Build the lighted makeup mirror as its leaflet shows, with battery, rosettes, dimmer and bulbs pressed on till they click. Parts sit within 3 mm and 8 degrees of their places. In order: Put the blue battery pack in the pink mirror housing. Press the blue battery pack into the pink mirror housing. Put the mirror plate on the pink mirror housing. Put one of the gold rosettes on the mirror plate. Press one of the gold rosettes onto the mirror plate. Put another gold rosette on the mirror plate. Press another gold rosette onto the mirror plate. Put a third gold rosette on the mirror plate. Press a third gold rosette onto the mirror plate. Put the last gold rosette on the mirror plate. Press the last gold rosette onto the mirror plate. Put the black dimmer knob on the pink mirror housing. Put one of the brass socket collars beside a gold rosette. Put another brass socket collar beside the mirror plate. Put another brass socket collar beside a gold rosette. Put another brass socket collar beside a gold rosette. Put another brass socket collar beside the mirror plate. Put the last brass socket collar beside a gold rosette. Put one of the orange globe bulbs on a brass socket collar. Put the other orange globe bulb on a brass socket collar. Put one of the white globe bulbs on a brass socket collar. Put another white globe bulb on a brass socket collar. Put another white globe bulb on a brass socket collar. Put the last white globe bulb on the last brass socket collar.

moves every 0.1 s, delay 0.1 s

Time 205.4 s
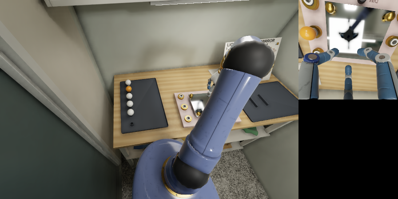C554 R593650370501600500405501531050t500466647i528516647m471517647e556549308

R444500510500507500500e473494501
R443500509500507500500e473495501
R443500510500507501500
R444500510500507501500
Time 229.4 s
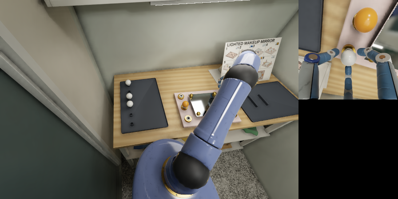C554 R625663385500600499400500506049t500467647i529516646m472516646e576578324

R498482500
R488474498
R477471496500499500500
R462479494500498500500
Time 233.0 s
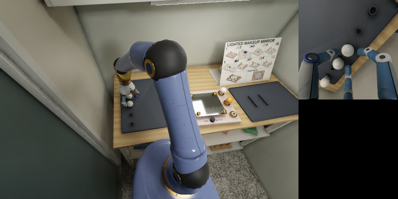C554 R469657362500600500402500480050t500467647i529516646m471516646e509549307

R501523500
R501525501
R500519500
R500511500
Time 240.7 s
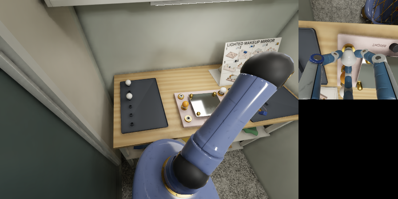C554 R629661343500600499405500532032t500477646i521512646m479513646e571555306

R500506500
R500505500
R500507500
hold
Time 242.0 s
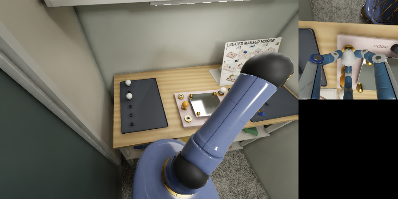C554 R629662343500600499405500532033t500476646i522512646m478513646e571556307

Rt500499500i501501500m499501500
Rt500498500i501501500m499501500
Rt500497500i502501500m498501500
Rt500493500i505503500m495503500
hold
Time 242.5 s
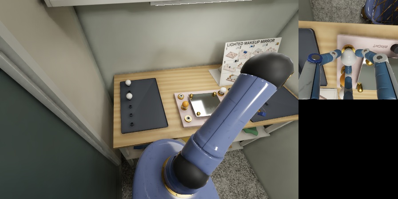C554 R629662343500600499405500532040t500472646i524514646m476514647e571556307

hold
Rt500498500m498501500
R500494500i501501500
R500485500
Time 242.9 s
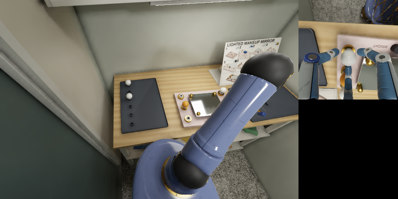C554 R629662343500600499405500532050t500467646i528516646m471517647e571556307

R492477502
R480472504500501500500
R466476507
R453486510500501500500
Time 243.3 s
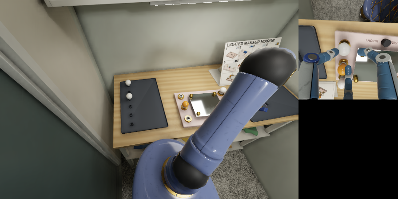C554 R624652344500600499405501533051t500467646i529517646m471517647e566551304

R446495511
R444499512500501501500
R444500512500501501500
R444501512500501501500
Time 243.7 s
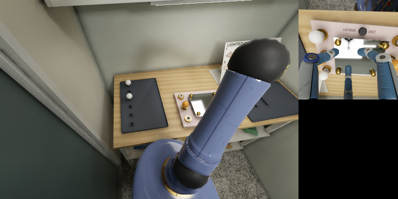C554 R601650349501600500406501534051t500467646i529517646m471517647e554544300

R443500511500502501500
R444500511
R445500512499501501500
R444500512499501501500e479497499
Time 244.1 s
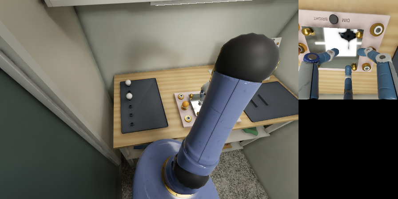C554 R577650354501600500407501536051t500467646i529517646m471517647e544540297

R444501512500501501500
R444500512500502501500
R444500511
R444500512500501500500
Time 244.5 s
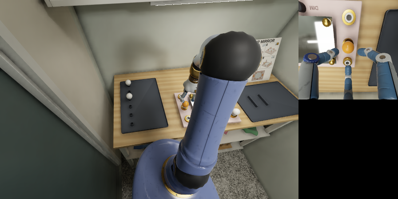C554 R553650359501600499408501538051t500467646i529517646m471517647e536539296

R444501512500501500500
R444501512500502501500
R445500512
R445500511500501501500
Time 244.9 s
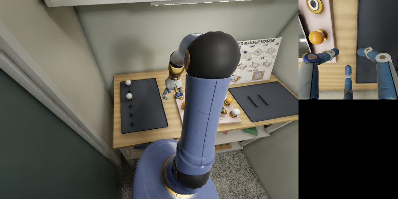C554 R529651365501600499408501540051t500467646i529517646m471517647e529540298

R444500511500501501500
R444500512501501501500
R444500512501501501500
R444500511500502500500
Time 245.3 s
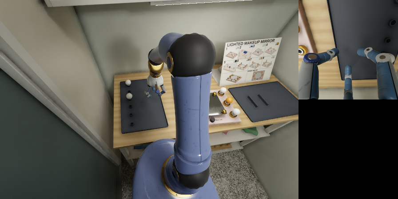C554 R506651370501600499409501542051t500467646i529517646m471517647e521543303

R444501511
R444501512501501501500
R445503512e472518512
R448506511
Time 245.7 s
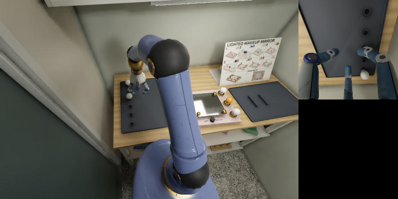C554 R482651375501600499410501544051t500467646i529517646m471517647e511549308

R459511508500501501500
R478516505
R493515502
R498508501
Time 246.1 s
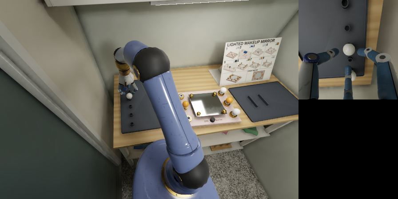C554 R468656378501600499410501545051t500467646i529517646m471517647e501557314

R500502500501500500500
hold
hold
hold
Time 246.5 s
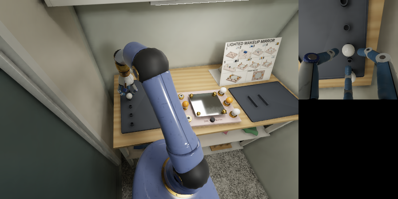C554 R467657378501600500411501545051t500467646i529517646m471517647e501557314

R500511500
R500522500500499500500
R500524500
R501520500
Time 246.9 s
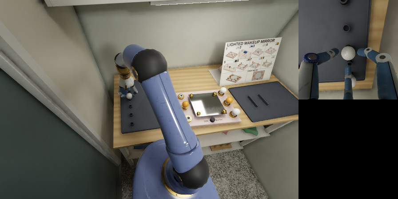C554 R467663378501600500410501544051t500467646i529517646m471517647e500559315

R501511499
hold
hold
hold
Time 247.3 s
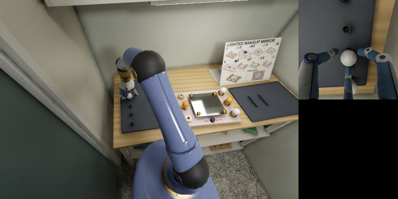C554 R467667378500600500410501544051t500467646i529517646m471517647e499561317

Rt500502500i498499500m502498500
Rt500505500i496498500m504497500
Rm504498500
Rt500504500i496498500m505498500
Rt500504500i496498500m505498500
